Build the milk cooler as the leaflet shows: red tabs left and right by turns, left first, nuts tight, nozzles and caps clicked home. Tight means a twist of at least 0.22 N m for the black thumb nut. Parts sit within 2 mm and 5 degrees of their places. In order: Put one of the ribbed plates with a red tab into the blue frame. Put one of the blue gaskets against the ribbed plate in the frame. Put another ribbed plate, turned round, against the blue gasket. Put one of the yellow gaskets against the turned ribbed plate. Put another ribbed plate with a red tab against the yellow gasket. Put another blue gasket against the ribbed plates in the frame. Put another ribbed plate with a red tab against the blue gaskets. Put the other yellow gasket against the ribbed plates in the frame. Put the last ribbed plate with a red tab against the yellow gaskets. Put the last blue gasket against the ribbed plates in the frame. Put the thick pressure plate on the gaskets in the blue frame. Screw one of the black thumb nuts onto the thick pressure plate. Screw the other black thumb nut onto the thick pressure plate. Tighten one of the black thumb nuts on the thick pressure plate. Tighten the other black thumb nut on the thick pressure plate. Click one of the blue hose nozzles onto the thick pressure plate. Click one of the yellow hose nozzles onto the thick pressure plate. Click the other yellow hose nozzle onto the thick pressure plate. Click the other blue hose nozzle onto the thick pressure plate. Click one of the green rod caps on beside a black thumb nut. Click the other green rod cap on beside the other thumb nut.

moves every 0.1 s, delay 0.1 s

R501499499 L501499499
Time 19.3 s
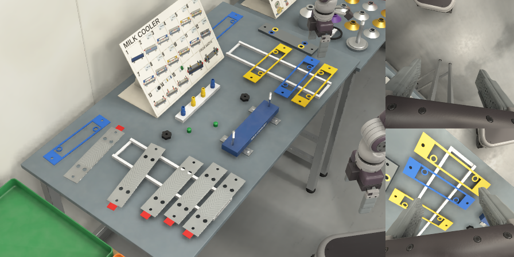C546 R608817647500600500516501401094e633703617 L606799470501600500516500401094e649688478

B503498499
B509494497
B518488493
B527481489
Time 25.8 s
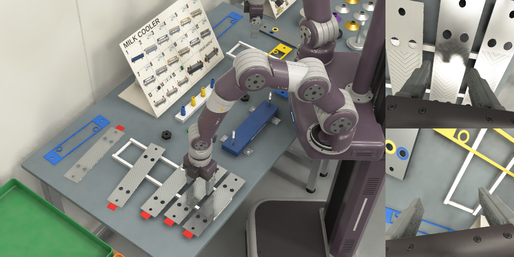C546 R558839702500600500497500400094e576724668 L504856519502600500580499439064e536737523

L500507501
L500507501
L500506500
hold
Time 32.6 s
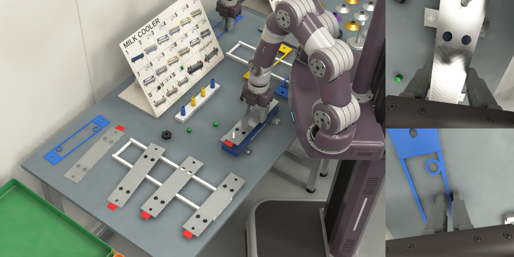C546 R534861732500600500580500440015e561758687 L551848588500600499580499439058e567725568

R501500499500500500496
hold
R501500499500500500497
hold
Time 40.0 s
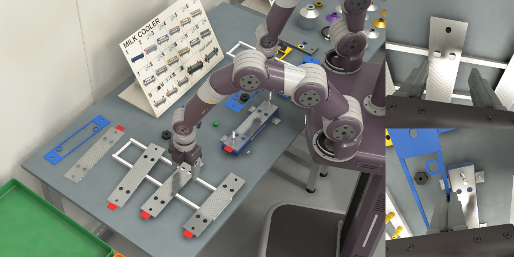C546 R555833607500600501579501438005e588715611 L491854530502600500580498440068e535742528

R492498478 L486508489499499501500
R497498490 L494505496
hold
hold
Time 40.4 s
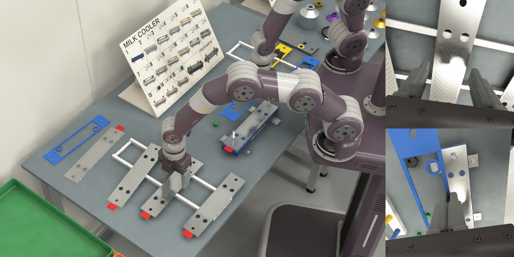C546 R552833599499600500579501439005e587716606 L485857526502600500581498442068e531748525

hold
L501499500
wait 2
R501500501
L502499501
hold
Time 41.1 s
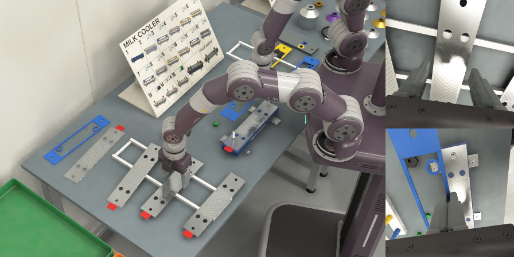C546 R552833599499600500579501439005e587716606 L485857526501600500581499442068e532748525

R501499501
hold
R502500495
R505500485
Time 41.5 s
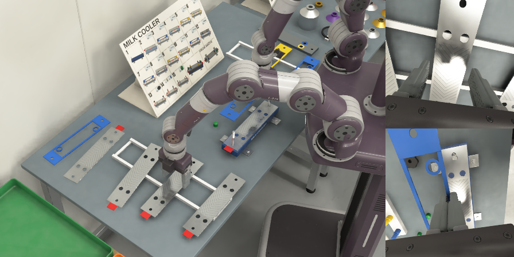C546 R552833599499600500579501439005e586716606 L485857526501600500581499442068e532747525

R507500477
R507500474500499500500
R506501476
R506502482
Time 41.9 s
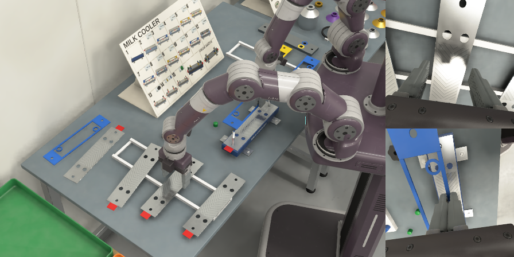C546 R554834589499600501580501440005e587716602 L485857526501600500581499442068e532747525

R504505488
R502508494
R501513498500500501500
R502518500
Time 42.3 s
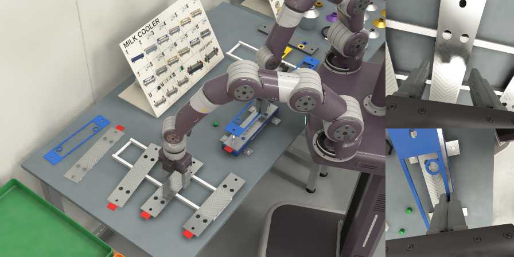C546 R555837585499600500580501440005e586718598 L485857526501600500581499442068e532748525

R502520501
R501519501
R501513501
R501505500
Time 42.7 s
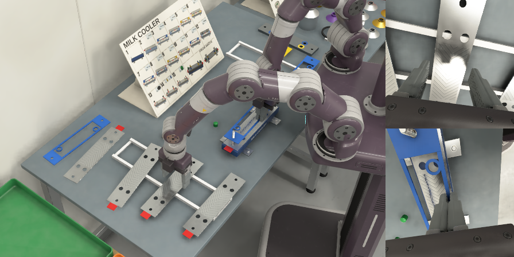C546 R555845585499600501580501440005e581723595 L485857526501600500581499442068e532747525

L501498501
hold
hold
hold
R501508501 L501503500
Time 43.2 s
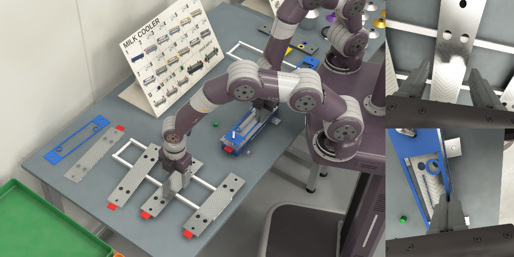C546 R555846585498600500580502440005e580724595 L485856526501600500581499442068e532747525

R501515501 L501506500
R501515500 L500506500500499501500
R501511500 L500505501
hold
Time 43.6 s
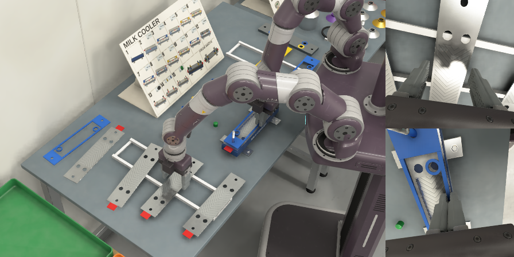C546 R555851585499600501580501440005e577728593 L485859526501600500582499442068e531749525

R502501501500501500510 L502500501500500500481
R501499501500501500506
L501499500
hold
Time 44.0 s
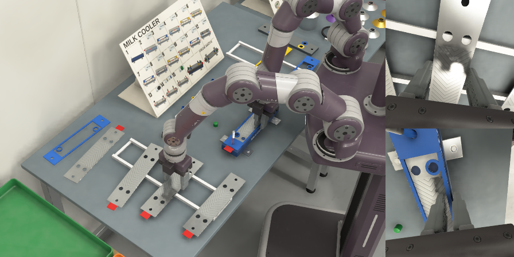C546 R555853585499600501579501439011e576730593 L485860526501600500582499442058e531750525

R501498501 L501497500500501500500
R501491504 L503488502500503500500
R501482511 L506478505500507500500
R501479526 L515475513500519500500
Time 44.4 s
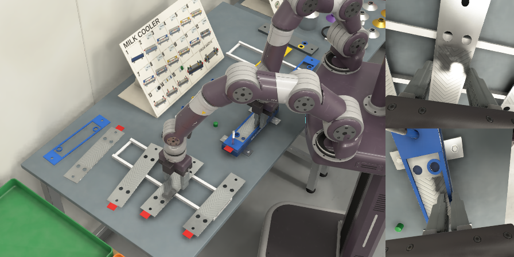C546 R555851585499600501579501439011e577728594 L485858526501600500580499441058e531748525

R500480540 L523477521500531500500
R500481549 L527480525499538500500
R500484554500501500504 L528482525499540500500
R502493556 L528484524500540499500
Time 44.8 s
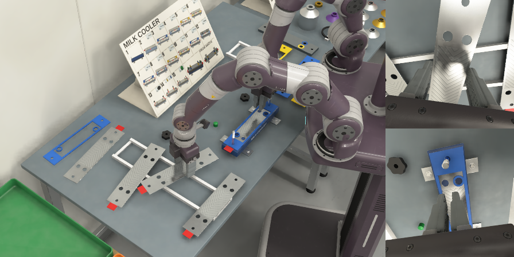C546 R555843601498600500579501439011e581721606 L493849534500600499549499413058e538738529

R504502556 L528484524500540499500
R505507556501501499500 L528485525500540499500
R507509557 L528484525500540500500
R509509557 L528484525500540500500
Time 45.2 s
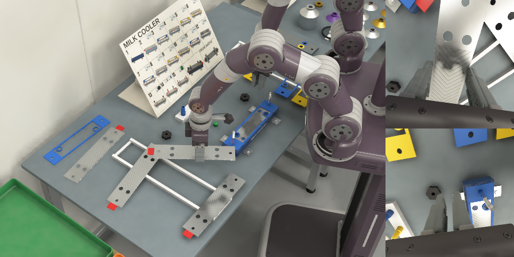C546 R556842625499600499579500438015e581720621 L505842544500600499490499400058e547729535

R510509556502501500500 L529484525500540499500
R511510556 L528487524500540499500
R512510555 L528491524500540500500
R514509555 L528495525500540500500
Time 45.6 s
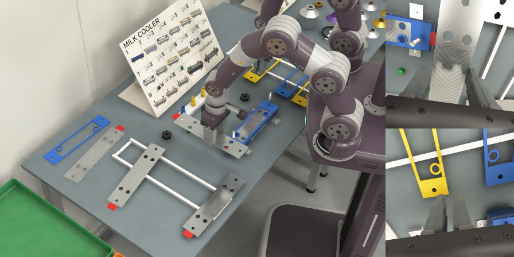C546 R560847649499600499578500437015e582724638 L517836555500600499435499424058e556723541

R515509554 L528497525500540499500
R515509549502501500500 L528498524500540499500
R514509542 L528499524501540499500
R511510529 L528499524501540499500
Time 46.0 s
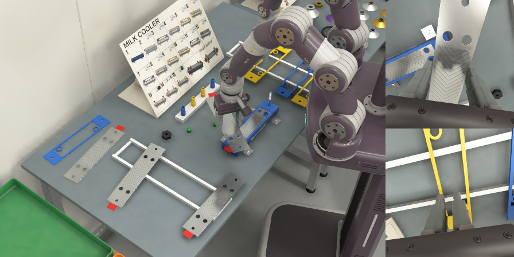C546 R565851672499600499578500437015e585730653 L529835566500600498403500476058e563720546

R507510517 L528499523501540500500
R503506507 L526499522501538500500
L524499521501534499500
L519500515500526499500
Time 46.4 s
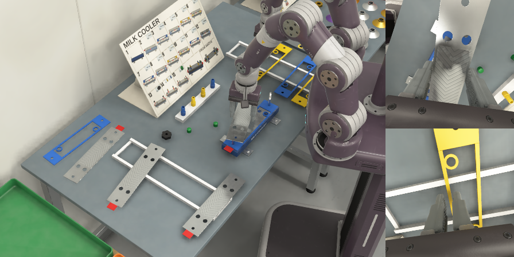C546 R568855682499600500577501437015e587734659 L540835577500600499406500535058e569719552

L512500509500517500500
L506500505501509500500
L503499501
hold
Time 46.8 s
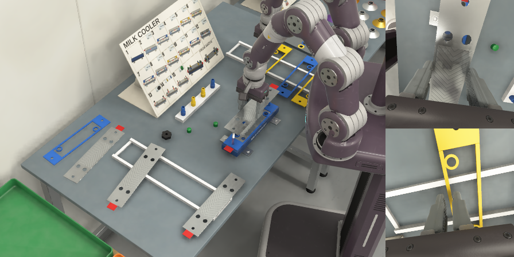C546 R568855681499600501577501437015e586734659 L546836582500600499420501560058e572719555

R501499499
hold
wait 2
L500499498
R501498498
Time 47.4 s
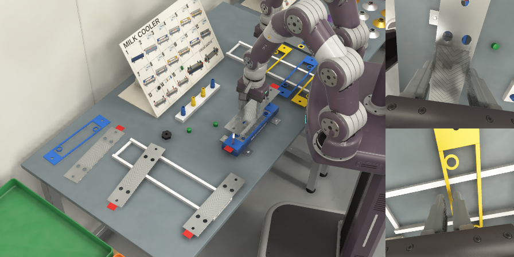C546 R568855682499600501577501437015e586734659 L546836582500600499420501560058e572719555

hold
hold
hold
L502504500
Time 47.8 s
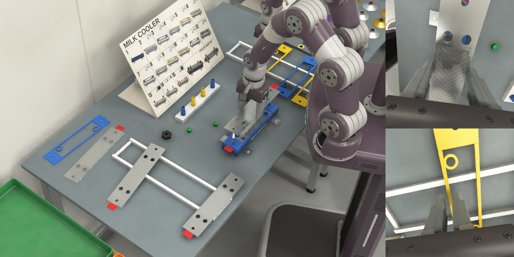C546 R568855681499600501577501437015e587734659 L546836581500600499420501560058e572719555

L502510499
L501515499
L501519499
L501519499
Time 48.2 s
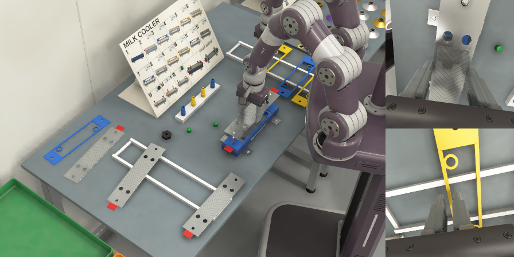C546 R568855681499600501577501437015e587734659 L546841582500600499420501560058e570722557

L501516499
L501509499
hold
hold
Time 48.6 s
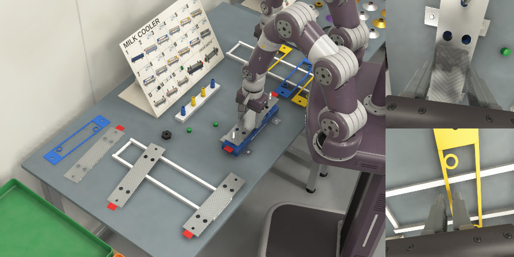C546 R568855681499600501577501437015e587734659 L546847582501600500420501560058e567727560

hold
L501494499498501501500
L501489499497501503500
L500490499
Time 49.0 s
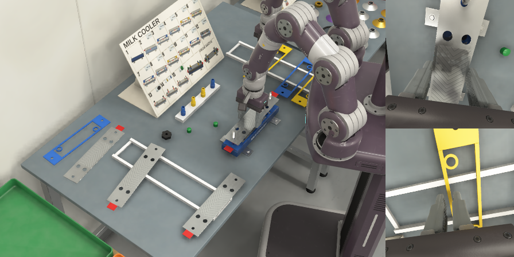C546 R568855681499600501577501437015e587734659 L546846582500600498420501560058e567726560

R501499499
hold
L501500499500500500500
L501502499
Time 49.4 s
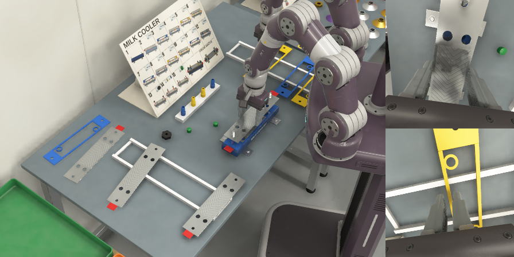C546 R568855681499600501577501437015e587734659 L546845582498600497420500560058e569725560

L501504499
L501505499
L501505499
L501503499501500499500
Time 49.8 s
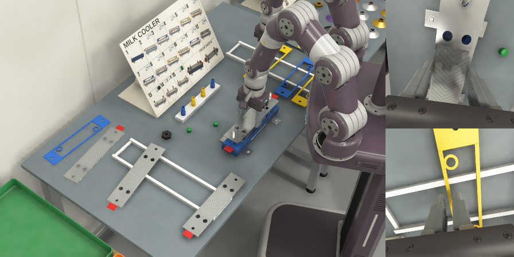C546 R569855681499600501577501437015e587734659 L546847582497600496420500561058e568726561

hold
hold
L501496499502500499500
L501493499503500498500
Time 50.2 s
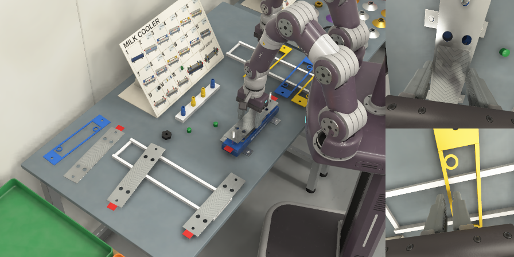C546 R568855681499600501577501437015e586734659 L546847582498600496420501561058e568727561

L501492499503500498500
L501492499503500498500
L499495500
L498497501
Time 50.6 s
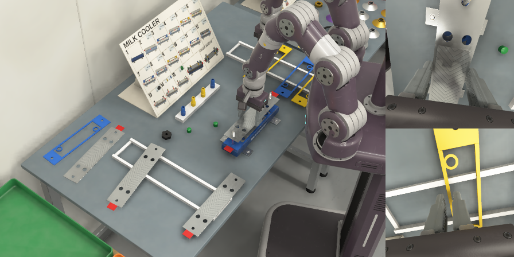C546 R568855681499600501577501437015e587734659 L546845582501600501420500561058e568725559

L499498502500500500500
L500498503
hold
hold
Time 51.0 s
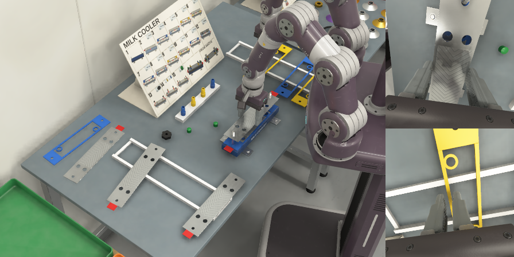C546 R568855681499600501577501437015e586734659 L546844582502600500420502560058e567725559

hold
L500499500
L501499498
hold
L501499498
hold
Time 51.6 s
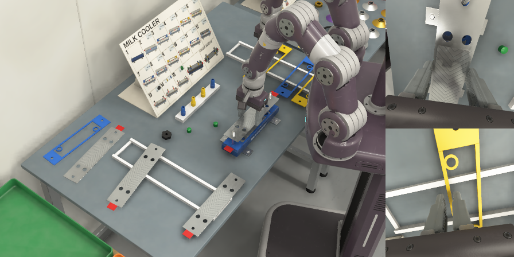C546 R568855681499600501577501437015e587734659 L546845582501600500420501560058e568725559

L501499498
L501502499
L501505499
L501505499
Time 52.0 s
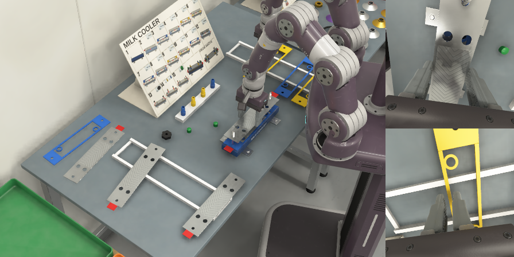C546 R569855681499600501577501437015e587734659 L546846582501600500420501560058e567725559

L501504499
L501502499
hold
hold
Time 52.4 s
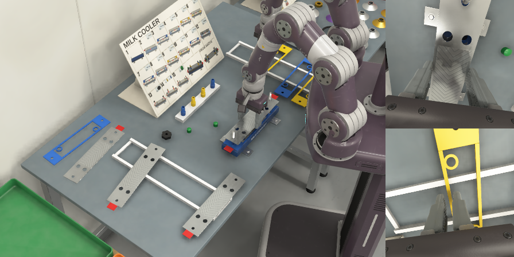C546 R568855681499600501577501437015e587734659 L546848582501600500420501560058e566727560

R500503498 L500505499
R500507498 L500512499
R500507498 L501513499501500499500
R500506499 L501509499
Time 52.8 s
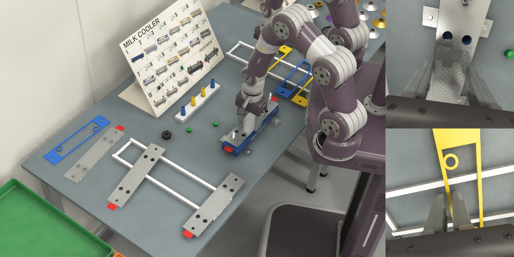C546 R568857681499600501577501437015e586735659 L546851582502600500420501560058e565729561

L501504498
R501500499500500500485 L501501498500500501510
L501499499500500501507
hold
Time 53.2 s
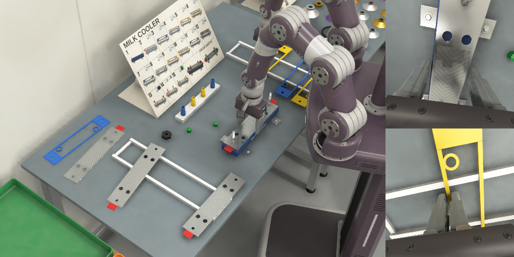C546 R568858681500600500577501437005e585737660 L546854581501600501420501560066e564731562

hold
R500497499 L500498498500499500500
R500488496 L499489496500496500500
R499479491 L496480493500491500500
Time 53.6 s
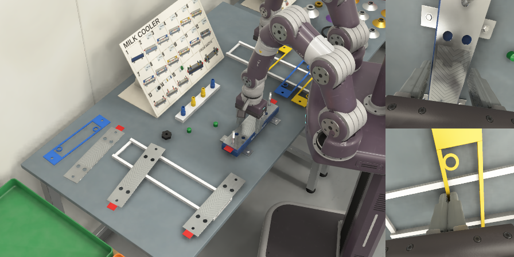C546 R568858681500600500577501437005e585737660 L546853581501600501420501559065e564731562

R495476474 L491473483500480499500
R490478458 L485469475500468499500
R487480448 L481469468499460500500
R486482444499499500500 L480472465499455500503
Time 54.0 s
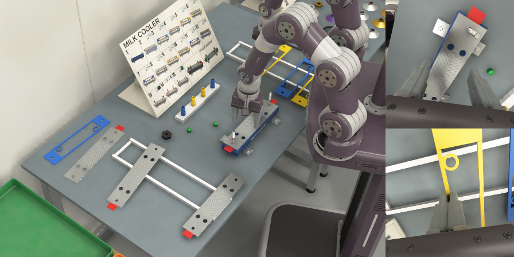C546 R565848668499600502577501437005e585728650 L541841574502600501404501527065e566723553

R486483443 L481483464499454499500
R486483443498499500500 L482493464498454499500
R486482443 L483498463498453499500
R486482443498499500500 L484501462499453500500
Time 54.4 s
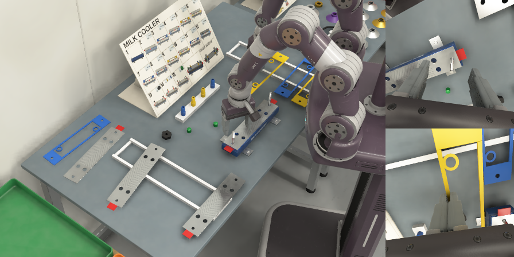C546 R558841644500600501578501437005e584721633 L533834558502600501409502459068e565718542

R486484442 L485505462499454500500
R486486442 L486509462498454500500
R485491442498499500500 L487514461498454500500
R485497442 L487517461499454500500
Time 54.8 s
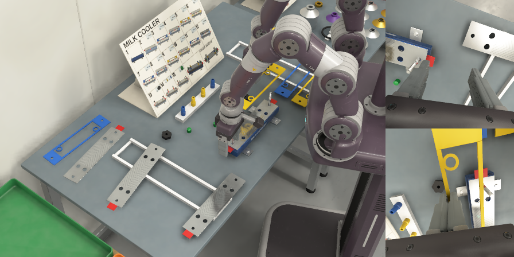C546 R552834619499600501579501438005e585716618 L526837542502600501457501410068e560719534

R486500445499499500500 L489518461499453500500
R488500450 L491519460498453500500
R491500463 L492519460498454500500
R495500476 L493518461499455501500
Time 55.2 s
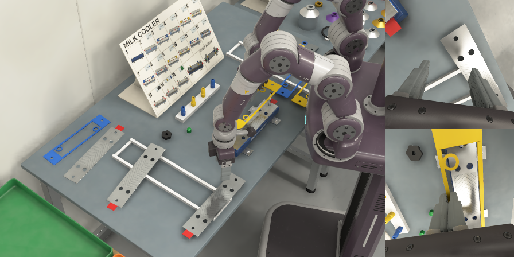C546 R546834596500600501579501439005e582718605 L521846525502600501526500403068e552724525

R498500488 L495517465499459501500
L496516470499465501500
L498515479499475500500
L500514488499485500500
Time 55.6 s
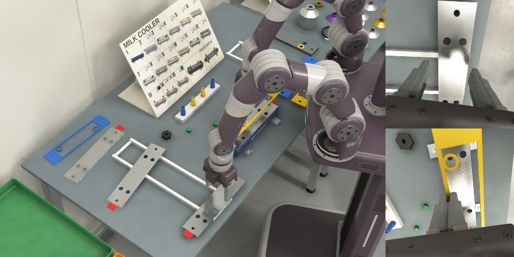C546 R545834592500600500579500439005e581719602 L519853511501600501574500433068e547731515

L500508495
L501502499499499501500
L501499500
R501499500
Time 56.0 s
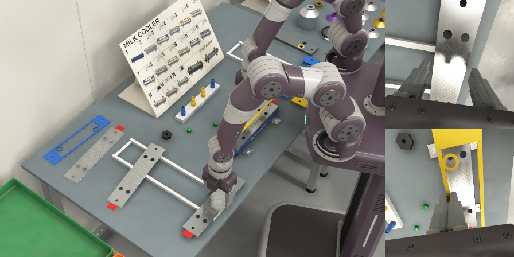C546 R545835592500600500579500439005e581719602 L519856509501600500580500439068e544734513

hold
hold
R501499502 L501499501
L501499502
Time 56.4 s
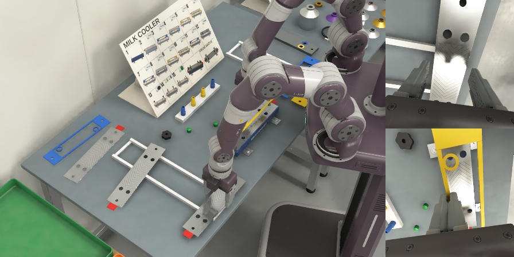C546 R544834592500600500579500439005e581719602 L519856509501600500579500439068e544734513

hold
R501500501
hold
hold
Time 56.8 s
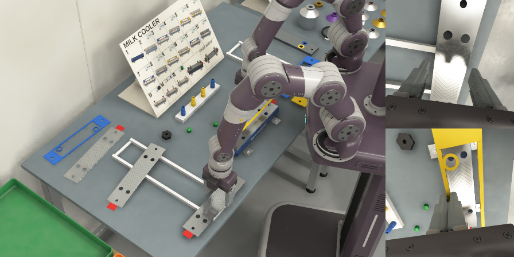C546 R544835592500600500579500439005e581719602 L519856509501600500579500439068e544734513

R501504500499499501500
R502510500
R502516501500500500500
R501520501
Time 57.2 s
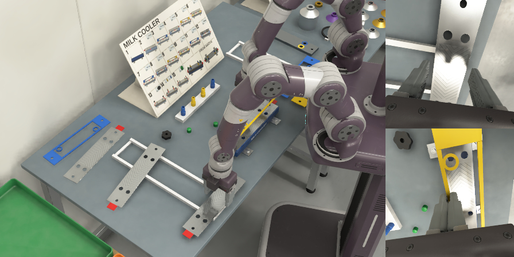C546 R545838592499600499580500440005e580720602 L519856509501600500579500439068e544734513

R501520500
R501516500
R502509501
hold
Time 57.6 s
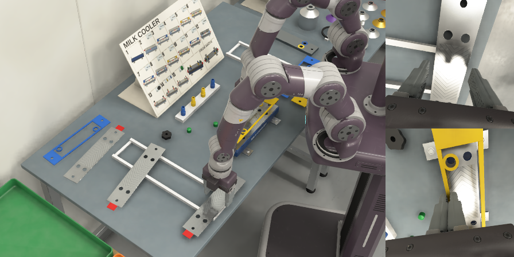C546 R545846592500600500580500439005e574726600 L519856509501600500579500439068e544734513

hold
hold
R501498500501500502500
R501496500503500504500
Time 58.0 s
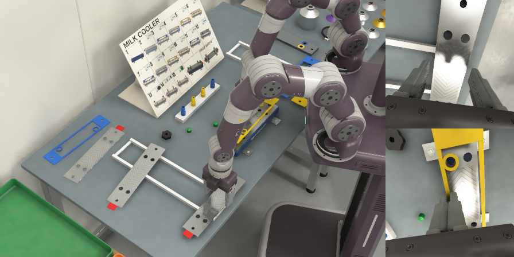C546 R545846592499600500580501439005e574726600 L519856509501600500579500439068e544734513

R501493500505500506500
R501493500505500507500
R501494500504500506500
R501496500503500504500
